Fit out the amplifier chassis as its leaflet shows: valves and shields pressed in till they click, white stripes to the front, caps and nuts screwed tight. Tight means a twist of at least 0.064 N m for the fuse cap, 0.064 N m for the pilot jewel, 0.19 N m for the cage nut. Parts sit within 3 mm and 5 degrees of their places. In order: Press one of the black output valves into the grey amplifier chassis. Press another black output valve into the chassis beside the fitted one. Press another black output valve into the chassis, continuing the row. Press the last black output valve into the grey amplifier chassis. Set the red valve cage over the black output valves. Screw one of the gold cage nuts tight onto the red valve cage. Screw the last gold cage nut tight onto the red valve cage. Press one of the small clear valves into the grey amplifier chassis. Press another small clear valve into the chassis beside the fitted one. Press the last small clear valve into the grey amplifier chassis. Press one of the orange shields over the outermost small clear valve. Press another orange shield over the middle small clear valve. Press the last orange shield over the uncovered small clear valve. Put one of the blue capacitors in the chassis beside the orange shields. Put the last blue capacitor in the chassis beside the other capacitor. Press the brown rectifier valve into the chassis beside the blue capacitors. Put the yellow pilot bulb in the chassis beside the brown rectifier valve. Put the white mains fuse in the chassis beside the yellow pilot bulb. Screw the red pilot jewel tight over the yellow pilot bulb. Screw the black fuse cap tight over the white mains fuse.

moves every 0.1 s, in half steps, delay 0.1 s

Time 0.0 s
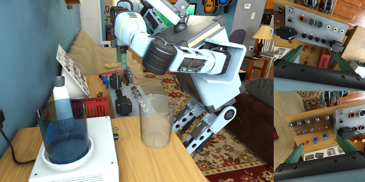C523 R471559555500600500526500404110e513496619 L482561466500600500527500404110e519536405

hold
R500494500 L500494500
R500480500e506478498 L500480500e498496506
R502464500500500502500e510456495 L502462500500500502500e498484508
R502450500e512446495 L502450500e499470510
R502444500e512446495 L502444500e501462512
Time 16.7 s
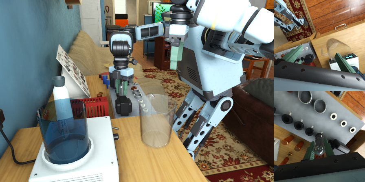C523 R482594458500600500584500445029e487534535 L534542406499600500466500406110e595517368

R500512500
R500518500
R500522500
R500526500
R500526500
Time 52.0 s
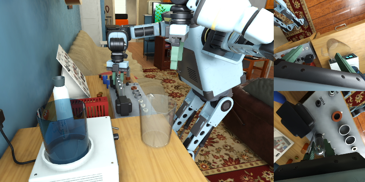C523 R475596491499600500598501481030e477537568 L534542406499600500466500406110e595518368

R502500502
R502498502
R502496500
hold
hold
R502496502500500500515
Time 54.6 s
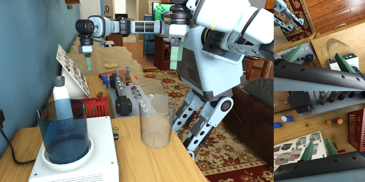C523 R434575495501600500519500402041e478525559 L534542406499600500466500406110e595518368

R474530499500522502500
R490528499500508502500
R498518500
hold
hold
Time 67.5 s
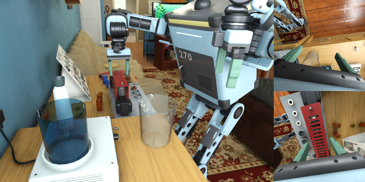C523 R477574476500600500403500477070e473511553 L560542370499600500485500401110e626518344

R429492586502470498500e520508575
R427520592500468500500e524522579
R429532592500468500500e524528571
R429530588500470500500e525524561
R434540583500470500500e523522551
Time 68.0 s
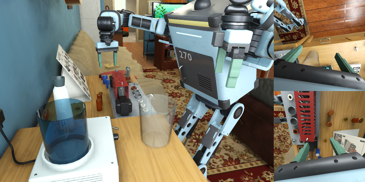C523 R459572498500600500412500452070e478514573 L560542370499600500485500401110e626518344

R440550575500474500500e518528539
R453564556502480502500e511528525
R468572536502486502500
R485572517
R496574506500498500500
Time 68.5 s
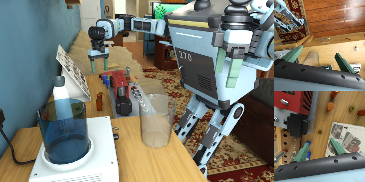C523 R445586515500600500424500435070e482521582 L560542370499600500485500401110e626518344

R502570500
R502564500
R502548500
R502534500
R500518500
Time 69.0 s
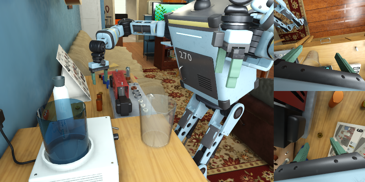C523 R445604516501600500425501434070e481527580 L560542370499600500485500401110e626518344

R500506500
hold
hold
R498520500500500500470
R498542498e493508486
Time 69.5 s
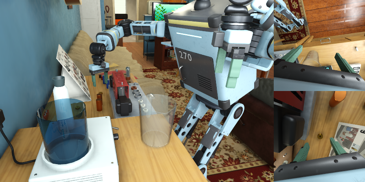C523 R445606516500600500425500434070e481528580 L560542370499600500485500401110e626518344

R498558498
R498558500
R500552500
R500536498
R500520498
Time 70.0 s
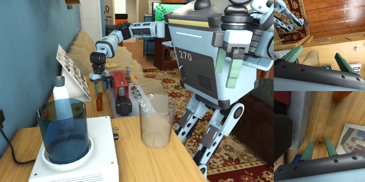C523 R444620515501600500425501434040e479532576 L560542370499600500485500401110e626518344

hold
R500500500
hold
R500500500500500500479
hold
hold
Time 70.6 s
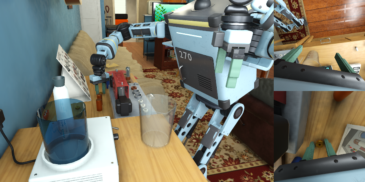C523 R445622515500600500425500434027e479534576 L560542370499600500485500401110e626518344

hold
hold
R500500500500500500493
hold
R500500500500500500504
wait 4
R500480500
R502456500
R502426496500496500500
R505406490500490500500
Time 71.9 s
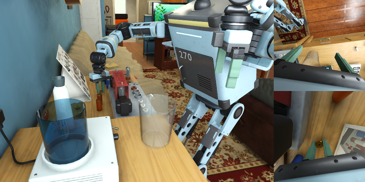C523 R445618515500600500425500434024e480532577 L560542370499600500485500401110e626518344

R515394473500472500500e500458502
R528396455500454500500e495456490
R539408436500434500500
R546420420500420498500
R551428413502412498500
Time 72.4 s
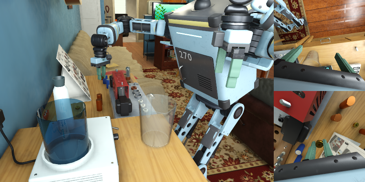C523 R450591506499600500451499413024e479522576 L560542370499600500485500401110e626518344

R553428409500410500500e476466431
R557430407500412500500e480460431
R561432407500410500500
R557432409500410500500
R551430409500410498500
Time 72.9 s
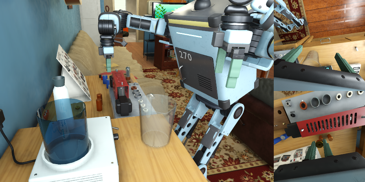C523 R465572482500600500532500405024e473513558 L560542370499600500485500401110e626518344

R547430410500412498500e497464414
R549436410500412500500
R549458414500416500500
R546488424500424500500
R531528448498446500500
